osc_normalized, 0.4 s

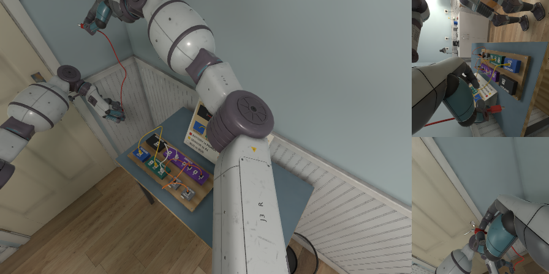R 810 374 618, -46 71 -53, 84 54 -1, 0, tips 27 43 133, 27 70 136, 9 56 78. L 805 368 236, 50 -54 -68, 77 64 6, 17, tips 24 -32 133, 25 -85 135, 9 -54 93. Base. Camera 233 -125 910, 60 9 -80, 18 -98 3

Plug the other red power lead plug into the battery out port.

[0.000, 0.000, 0.000, 0.000, 0.000, 0.000, 1.00, 0.000, 0.000, 0.000, 0.000, 0.000, 0.000, 0.000, 0.000, 0.000, 0.116, -0.119, -0.087, -0.117, -0.101, -0.195, 0.70, 0.000, 0.000, 0.000, 0.000, 0.000, 0.000, 0.000, 0.000, 0.000, 0.000, 0.000, 0.000]
